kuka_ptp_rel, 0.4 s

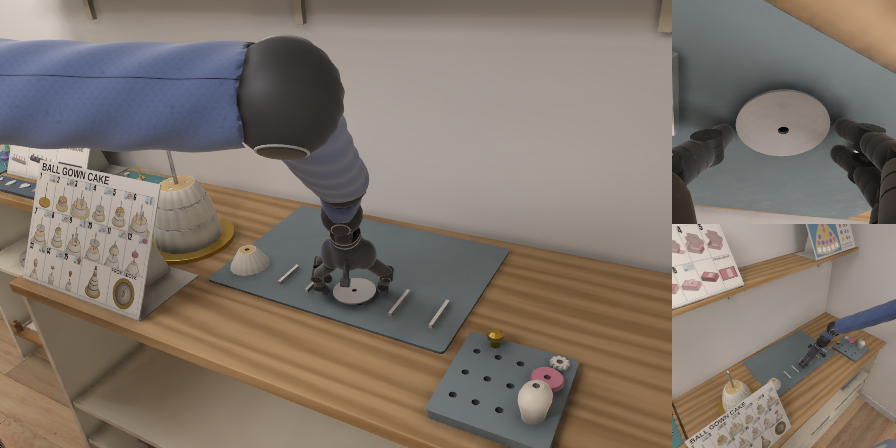R joints 86 68 -123 97 -27 -5 5, 757 -521 31, 38 21 -90, -36 93 6, 102, tips 0 -63 177, 15 61 178, -15 61 178. Torso joints 905. Base. Camera -150 -1113 788, 72 49 -49, 52 -85 -10

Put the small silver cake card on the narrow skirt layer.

PTP_REL {A1 -0.13, A2 -0.05, A3 0.01, A4 -0.14, A5 0.11, A6 0.07, A7 -0.04}
GRIP(85.5)
SET_thumb({thumb_x 0.0, thumb_y 5.3, thumb_z -0.2})
SET_index({index_x 0.0, index_y -4.0, index_z -0.1})
SET_middle({middle_x 0.0, middle_y -4.9, middle_z 0.0})
